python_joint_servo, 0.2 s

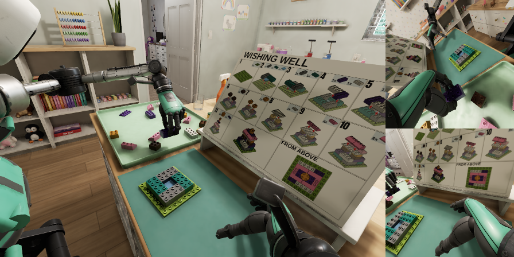R joints 91 108 -83 125 -51 32 -172, 463 -292 64, 0 70 -72, 100 0 0, 96, tips 15 -12 123, 21 106 124, 4 106 125, -13 107 122, -28 104 102. L joints 104 39 -77 88 115 -77 -53, 554 65 80, 0 0 -100, 16 99 0, 26, tips 15 -26 124, 24 -67 125, 6 -67 125, -10 -43 56, -22 -41 51. Torso joints 105. Camera 222 -382 393, 63 62 -48, 72 -70 4
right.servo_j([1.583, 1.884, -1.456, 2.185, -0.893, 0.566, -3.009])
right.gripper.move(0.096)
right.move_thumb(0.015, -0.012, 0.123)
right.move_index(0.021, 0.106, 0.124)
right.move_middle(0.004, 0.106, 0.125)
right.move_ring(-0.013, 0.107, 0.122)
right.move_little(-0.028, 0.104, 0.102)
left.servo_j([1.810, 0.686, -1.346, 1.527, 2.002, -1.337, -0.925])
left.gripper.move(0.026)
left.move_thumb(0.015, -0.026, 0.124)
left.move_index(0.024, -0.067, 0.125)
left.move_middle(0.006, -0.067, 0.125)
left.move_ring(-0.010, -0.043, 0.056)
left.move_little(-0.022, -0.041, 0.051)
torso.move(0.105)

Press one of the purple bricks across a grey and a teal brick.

right.servo_j([1.580, 1.880, -1.460, 2.182, -0.895, 0.563, -3.011])
left.servo_j([1.829, 0.658, -1.384, 1.631, 1.964, -1.238, -0.768])
left.gripper.move(0.011)
left.move_thumb(0.016, -0.047, 0.117)
left.move_index(0.022, -0.055, 0.122)
left.move_middle(0.006, -0.056, 0.121)
left.move_ring(-0.010, -0.042, 0.056)
left.move_little(-0.021, -0.041, 0.051)
torso.move(0.107)
